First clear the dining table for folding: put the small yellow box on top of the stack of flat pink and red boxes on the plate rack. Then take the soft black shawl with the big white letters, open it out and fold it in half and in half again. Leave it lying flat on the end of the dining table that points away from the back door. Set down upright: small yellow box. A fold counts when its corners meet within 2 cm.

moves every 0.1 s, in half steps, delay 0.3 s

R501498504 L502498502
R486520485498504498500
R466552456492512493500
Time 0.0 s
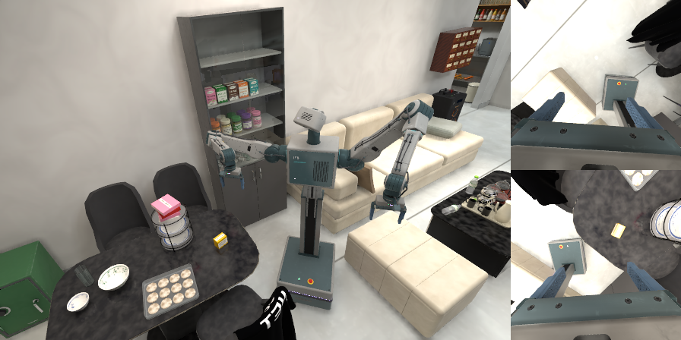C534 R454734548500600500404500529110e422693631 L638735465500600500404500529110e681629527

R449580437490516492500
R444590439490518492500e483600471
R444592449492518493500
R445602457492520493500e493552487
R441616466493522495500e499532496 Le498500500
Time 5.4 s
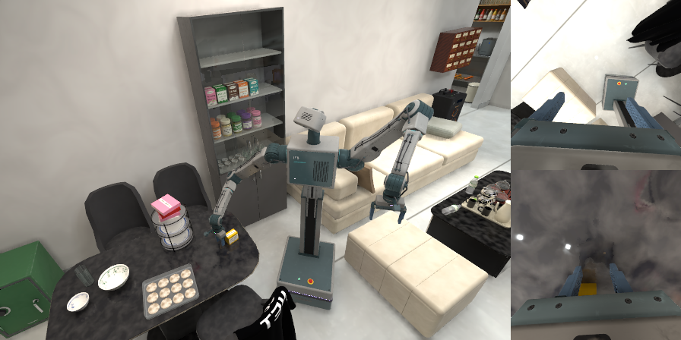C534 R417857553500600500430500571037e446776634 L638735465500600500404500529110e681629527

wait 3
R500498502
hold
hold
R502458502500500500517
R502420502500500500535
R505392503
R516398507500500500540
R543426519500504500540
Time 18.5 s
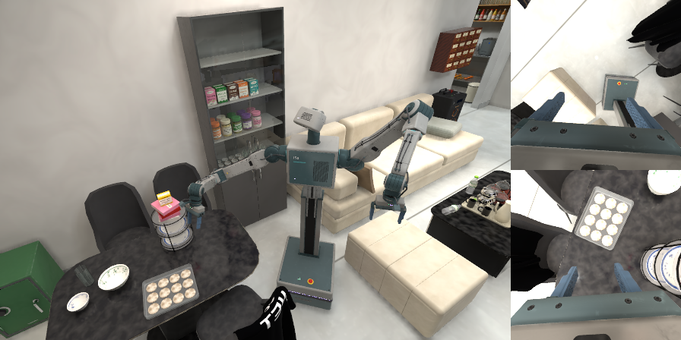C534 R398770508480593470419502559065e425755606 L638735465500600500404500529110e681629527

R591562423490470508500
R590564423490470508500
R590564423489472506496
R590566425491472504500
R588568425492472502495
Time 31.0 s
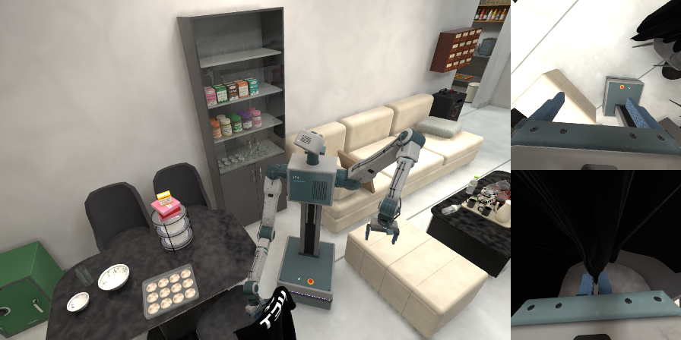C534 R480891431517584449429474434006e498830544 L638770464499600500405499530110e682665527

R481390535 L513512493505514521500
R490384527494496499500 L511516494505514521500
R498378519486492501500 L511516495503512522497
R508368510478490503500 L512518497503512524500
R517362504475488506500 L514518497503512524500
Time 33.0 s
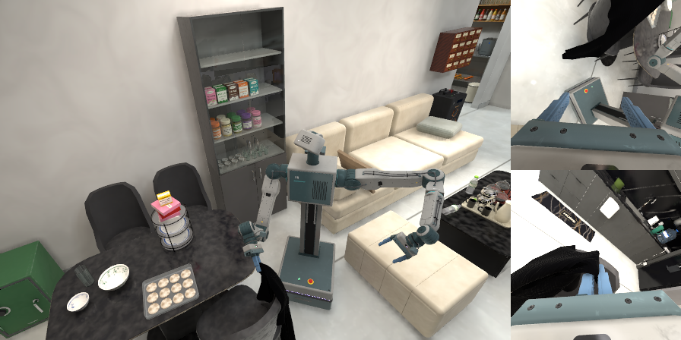C534 R489780439528548417452432444006e487823540 L649789460437575518446440560093e726728528

R526354509472488504500 L502532510495508524500e504558509
R523358509472490504500 L499532513493506524500e503532503
R523356511474492504500 L499530513493506526497e502532510
R525354513476494503500 L503530516493506526500e502522508
R526356515476496503500 L501532516493504526500e501564516
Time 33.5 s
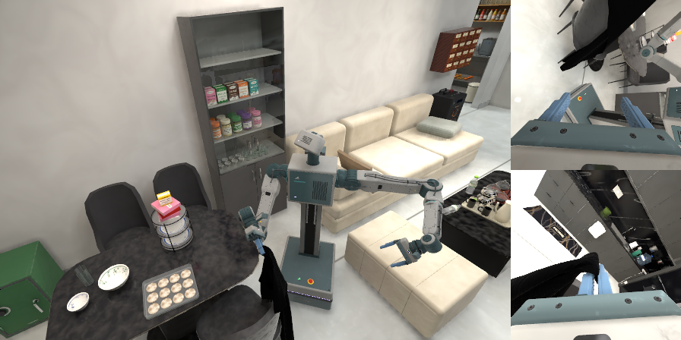C534 R495749440535532412460420455006e484811528 L649797461425563520462434565090e729746531

R525356513476498503500 L499530515491504524500e500586518
R524358515478498503500 L496532517491504524497
R524356517478498503500 L496534517491504524500
R523356520478500503500 L494534518491504526500
R523356520476500503500 L491534516491502526500
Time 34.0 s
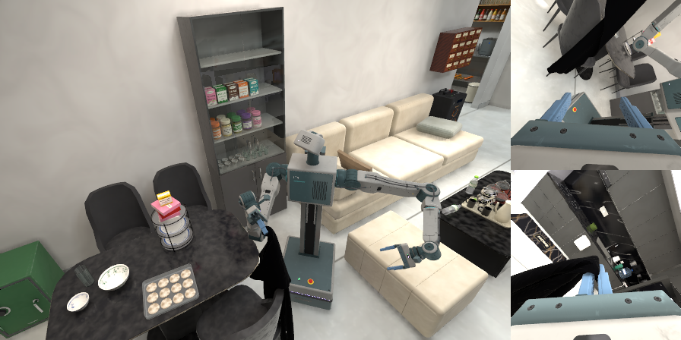C534 R500718441538517409465412469007e485795517 L649805463414548521479431569087e730756533

R525356519476500503500 L491532516491502524497
R525356519476498503500 L489532517491502524500
R525356519478498503500 L488532519491502524500
R523356520478498503500 L485534518489500525500
R523356522478498503500 L484532520489500525497
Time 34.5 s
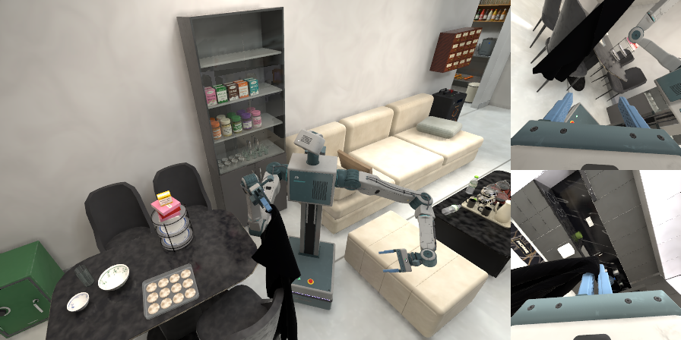C534 R506687444539503408468407483007e487774507 L648813465407531520494433574081e728775538

R523356522476498503500 L483532518489498525500
R523358522476500503500 L482532520491498524500
R523358522476500503500 L482532520491498524500
R526358523478500503500 L480534521489498525497
R526358523478498503500 L478532521489496525500
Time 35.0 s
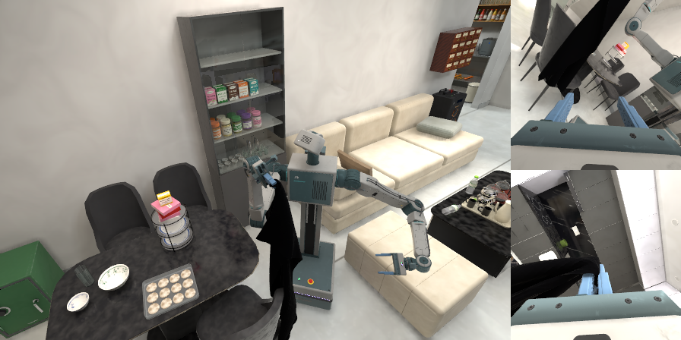C534 R512657448541490409470405498007e490752502 L645821469403515519506439579078e722791543

R526360525476498501500 L476532522489496525500
R527366531476498501500 L476530522489494525500
R530372534476498501500 L474530522489494525497
R535380539478500503500 L474530522489494523500
R539386545478498503500 L472530522491494523500
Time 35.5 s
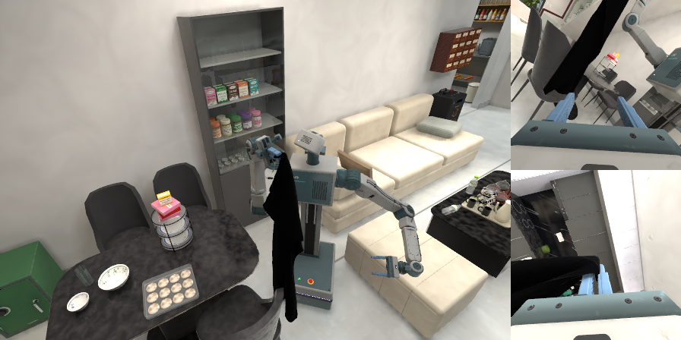C534 R517626451542476413473405513007e494729503 L641829472401497516515448584075e715806549

R542394550480496500500 L470528523491494523500
R545400556483494496500 L468526523491492524497
R548408559484492493500 L466526524489492523500
R551414565484492493500 L466526524489490523500
R556422570484492493500 L466526524491490523500
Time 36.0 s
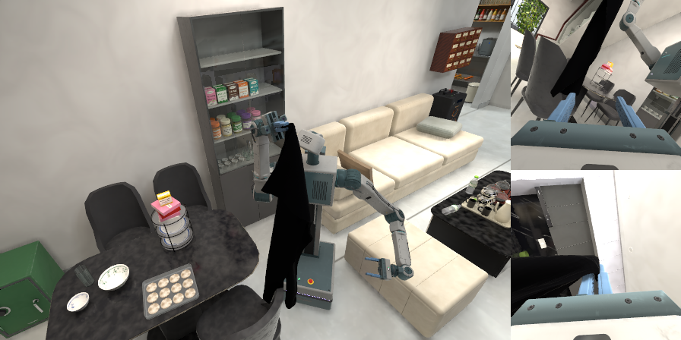C534 R526601459544463418475407528006e499711507 L635836477403480512520458588072e705818555

R559426575486492493500 L465524526491490523497
R560432579486492493500 L463522527491490523500
R561434581486492493500 L463522527491488523500
R561436583484492493500 L460522525491488523500
R563436580484490493500 L460520525491488523497
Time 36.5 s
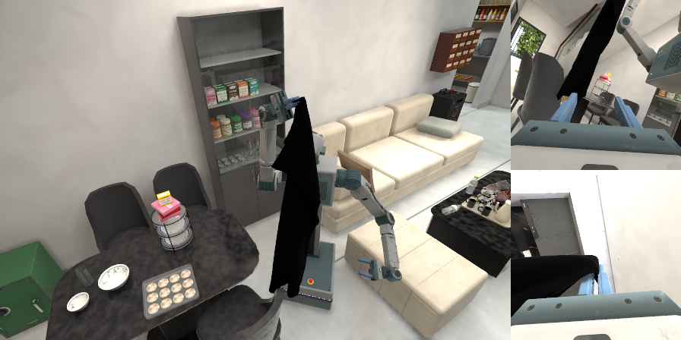C534 R536584471547454425469412535006e505698511 L629841481407465508520467592066e694829560

R563436580486490493500 L459518526491488523500
R563436580486492493500 L457516528491486523500
R561436583486492493500 L455516528492486520500
R561438583484492493500 L455516528492486520497
R561438583484490493500 L455514526492486520500
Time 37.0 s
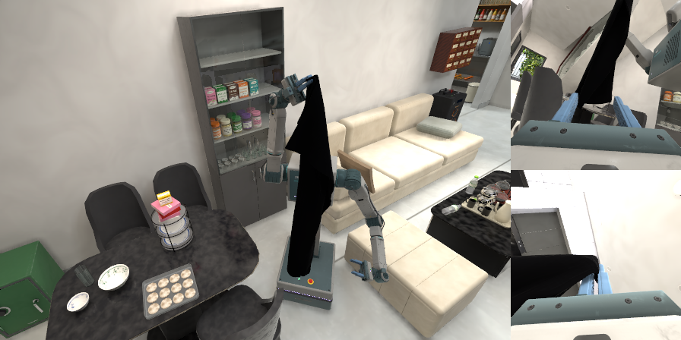C534 R551569489550443434462418542006e513689516 L619847487414448503516478596063e681837566

R558442577487492495500 L456512524494486520500
R539458555491494496500 L469508517495490513500
R519476531
hold
hold
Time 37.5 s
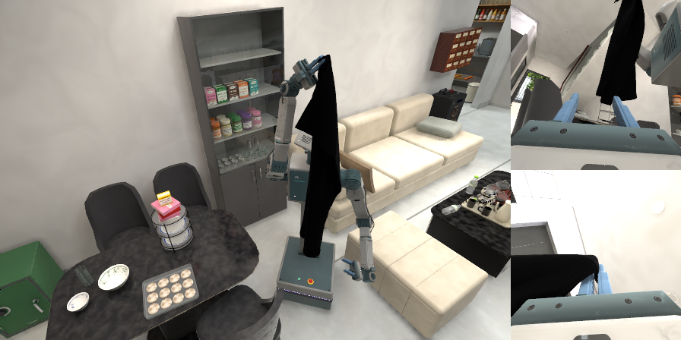C534 R565557506551435444456424548006e521680523 L610851492424435497508486599060e667843571

hold
hold
hold
R498496511 L499496504
R496496511 L499494506
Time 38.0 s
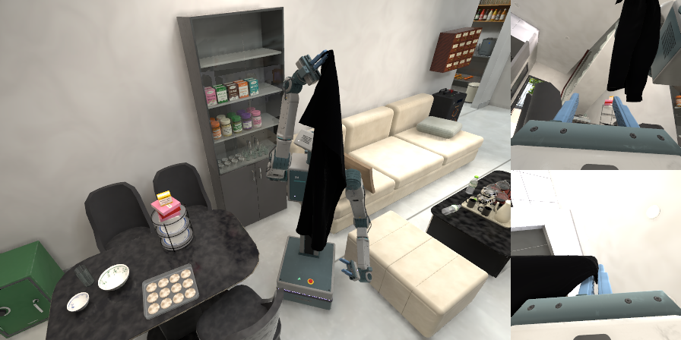C534 R568554509551434445455425548006e523677525 L608852493426433496507487599060e664844572

R496496511500500498500
L499496504
hold
hold
hold
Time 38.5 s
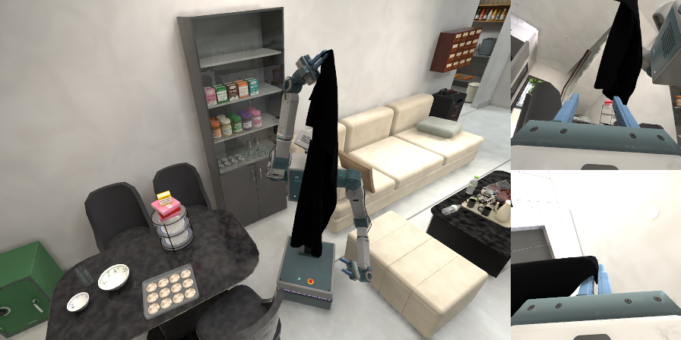C534 R568554509551434445455425548006e523677525 L608851493426433497507487599060e665844573

hold
hold
hold
hold
hold
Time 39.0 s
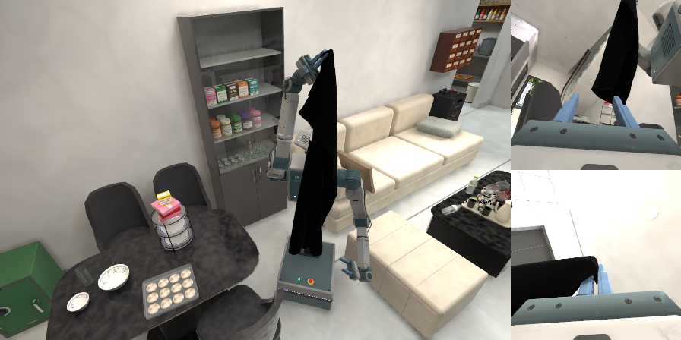C534 R568554510551433445454425548006e523677525 L608851493426433496507487599060e665844573

hold
hold
hold
hold
hold
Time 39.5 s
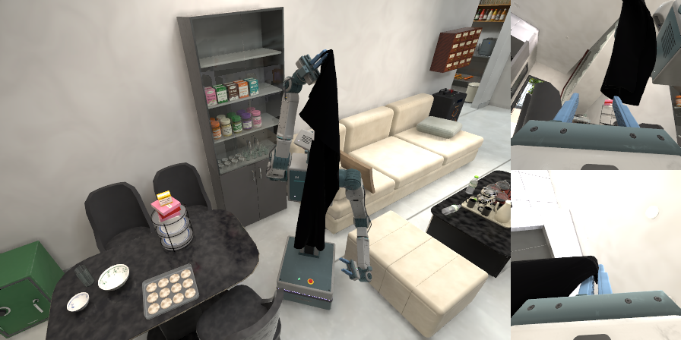C534 R568554510551433445454425548006e523677525 L608851493426433497507487599060e665844573

hold
hold
hold
hold
hold
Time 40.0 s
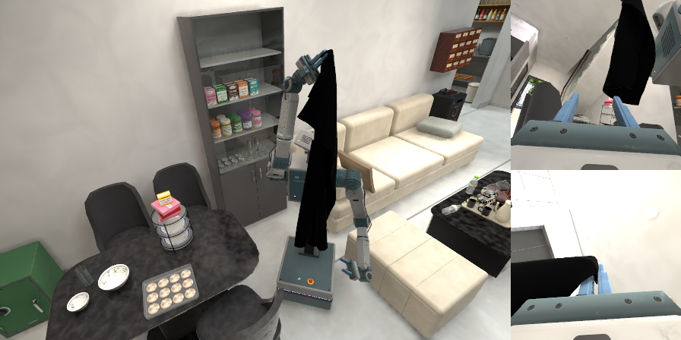C534 R568554510551433445454425548006e523677525 L608851493426433497507487599060e665844573

hold
hold
hold
hold
hold
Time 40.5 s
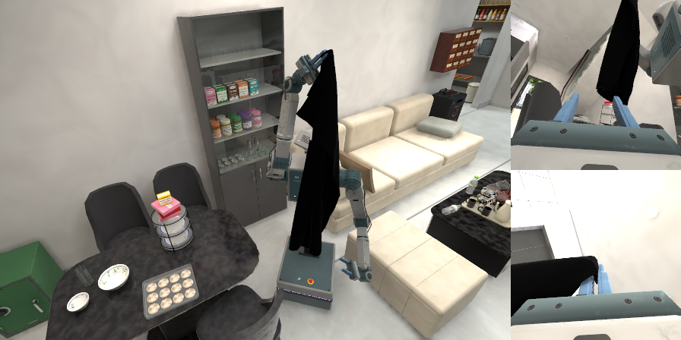C534 R568554510551433445454425548006e523677525 L608851493426433497507487599060e665844573

hold
hold
hold
hold
hold
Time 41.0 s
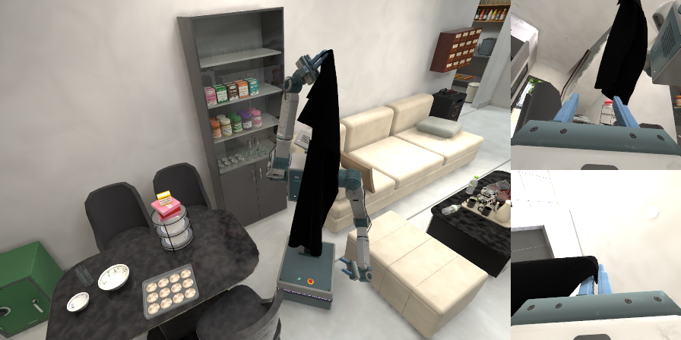C534 R568554510551433445454425548006e523677525 L608851493426433497507487599060e665844573

hold
hold
hold
hold
hold
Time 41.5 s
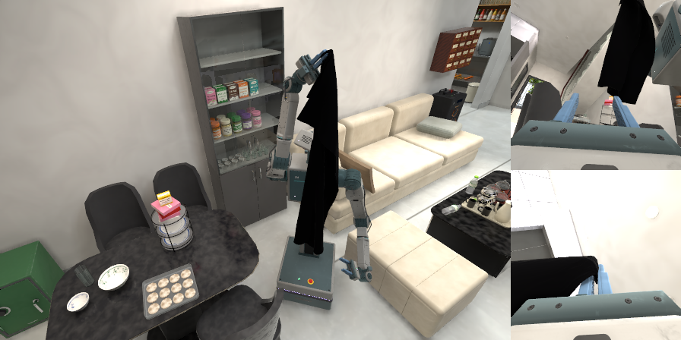C534 R568554510551433445454425548006e523677525 L608851493426433497507487599060e665844573

hold
hold
hold
hold
hold
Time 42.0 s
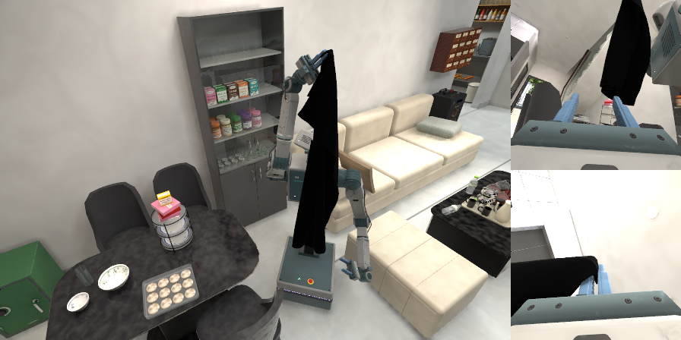C534 R568554510551433445454425548006e523677525 L608851493426433497507487599060e665844573

hold
hold
hold
hold
hold
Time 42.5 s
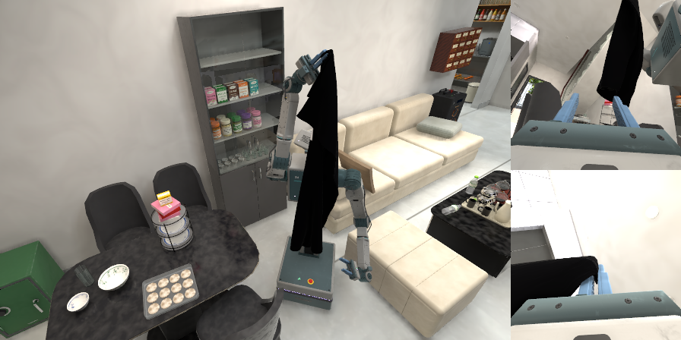C534 R568554510551433445454425548006e523677525 L608851493426433497507487599060e665844573

hold
hold
hold
hold
hold
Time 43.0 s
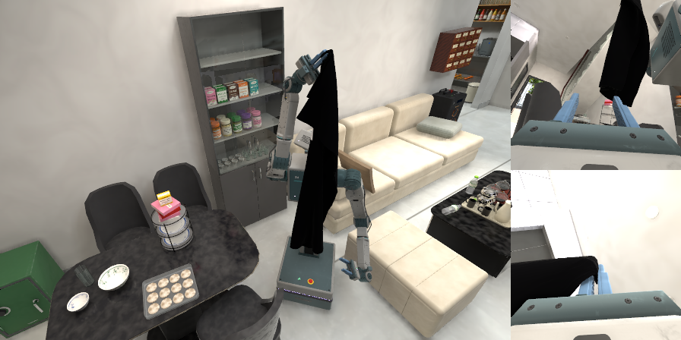C534 R568554510551433445454425548006e523677525 L608851493426433497507487599060e665844573

hold
hold
hold
hold
hold
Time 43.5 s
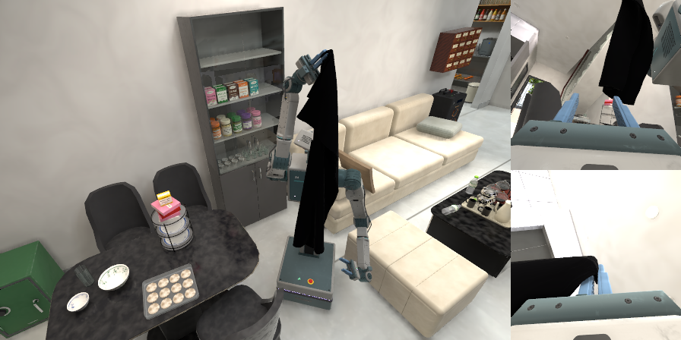C534 R568554510551433445454425548006e523677525 L608851493426433497507487599060e665844573

hold
hold
hold
hold
hold
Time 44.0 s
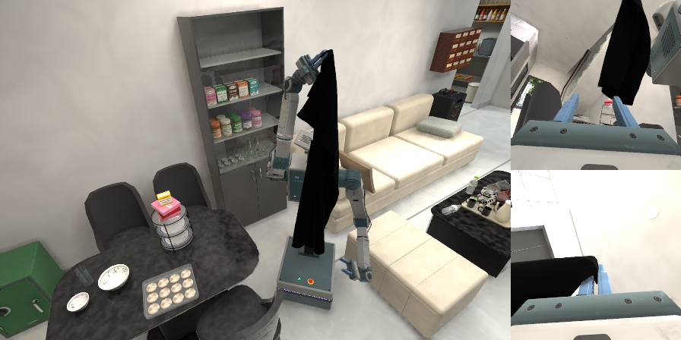C534 R568554510551433445454425548006e523677525 L608851493426433497507487599060e665844573

hold
hold
hold
hold
hold
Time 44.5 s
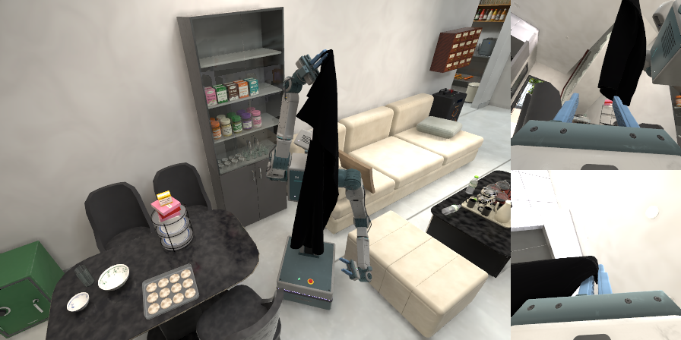C534 R568554510551433445454425548006e523677525 L608851493426433497507487599060e665844573

hold
hold
hold
hold
hold
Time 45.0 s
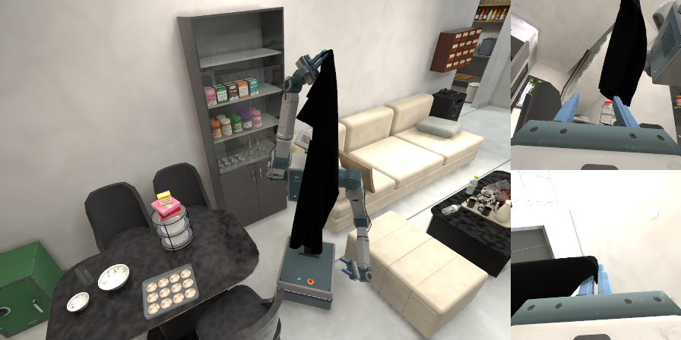C534 R568554510551433445454425548006e523677525 L608851493426433497507487599060e665844573

hold
hold
hold
hold
hold
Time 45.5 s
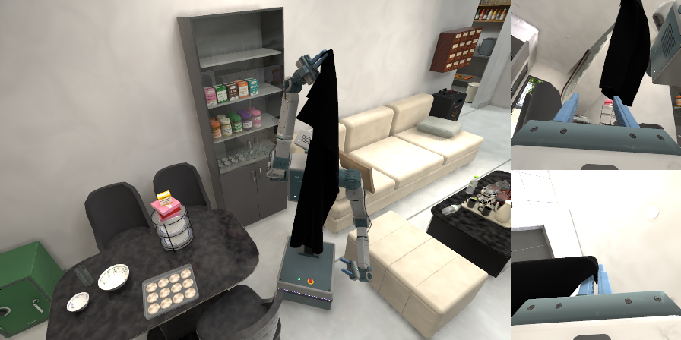C534 R568554510551433445454425548006e523677525 L608851493426433497507487599060e665844573

hold
hold
hold
hold
L466498514500506500500
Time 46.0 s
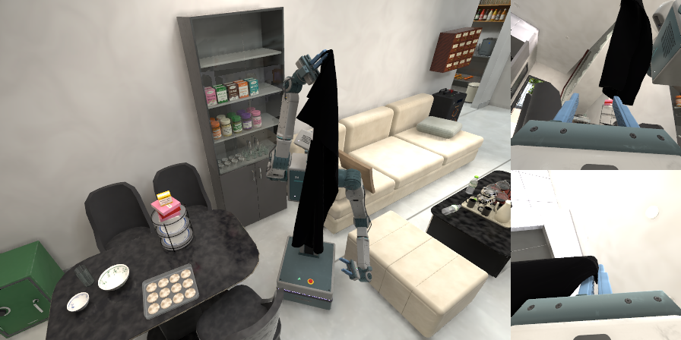C534 R568554510551433445454425548006e523677525 L608851493426433497507487599060e665844573

L434498525500514502500
L409496534500518502500
L403496536500520502500
L403496536500520500500
L403496536500520500500
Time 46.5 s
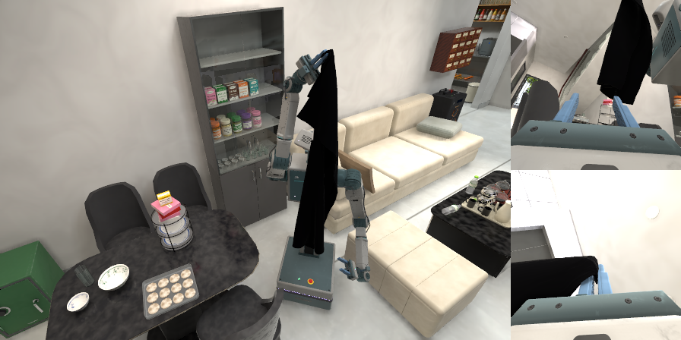C534 R568554510551433445454425548006e523677525 L603852495426433499510487599060e661845573

L405498535500520500500
L411498534498520500500
L438498524
L468496513
hold
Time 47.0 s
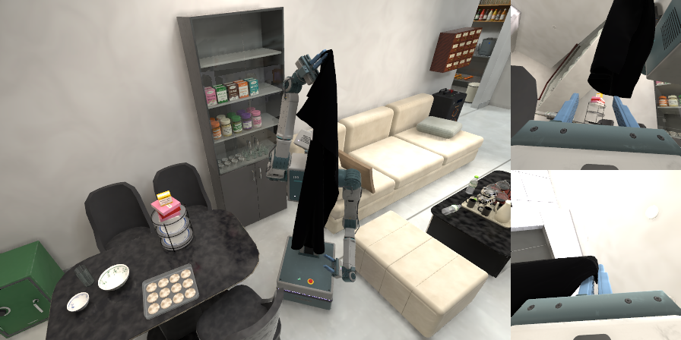C534 R568554510551433445454425548006e523677525 L582851502427432509525487596060e644848575

hold
hold
hold
hold
hold
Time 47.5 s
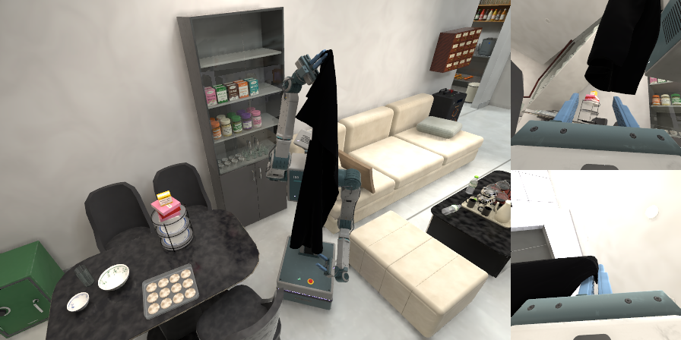C534 R567554510551433445454425548006e523677525 L574851505428432514530488595060e637849575

L500500500
hold
hold
hold
hold
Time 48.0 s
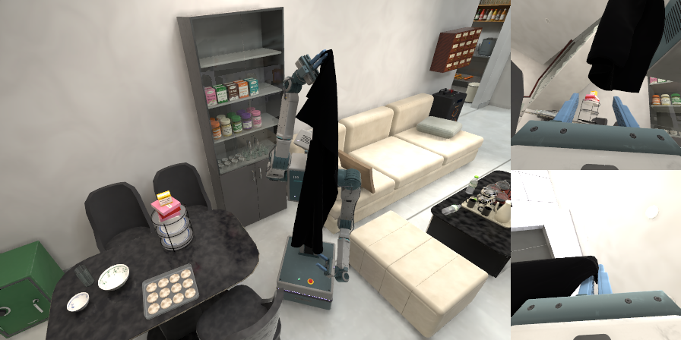C534 R567554510551433445454425548006e523677525 L574851505428432514530487595060e637849575

hold
hold
hold
hold
hold
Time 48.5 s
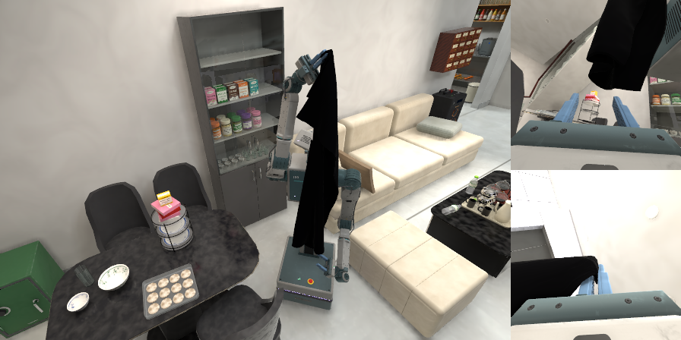C534 R567554510551433445454425548006e523677525 L575851505428432514530488595060e637849575

hold
hold
hold
hold
hold
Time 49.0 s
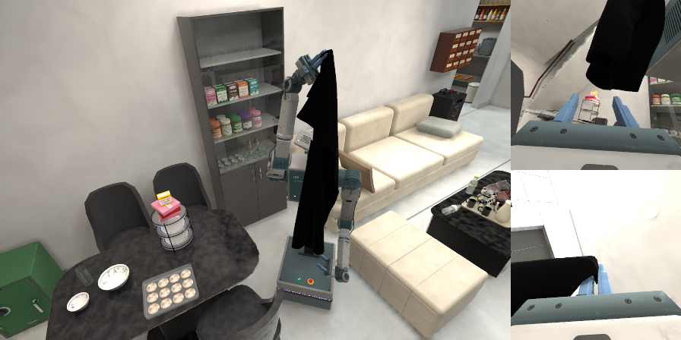C534 R567554510551433445454425548006e523677525 L575851505428432514530488595060e637849575

hold
hold
hold
hold
hold
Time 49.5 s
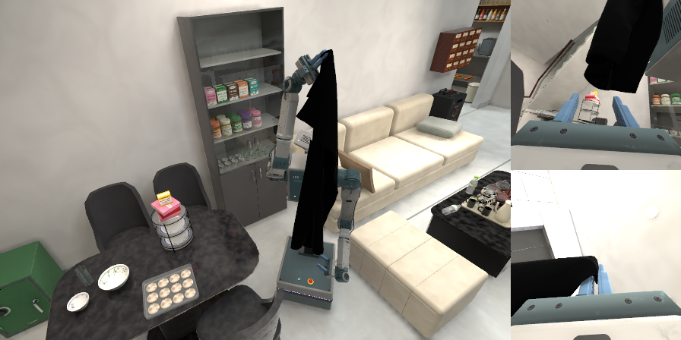C534 R567554510551433445454425548006e523677525 L575851505428432514530488595060e637849575

hold
hold
hold
hold
hold
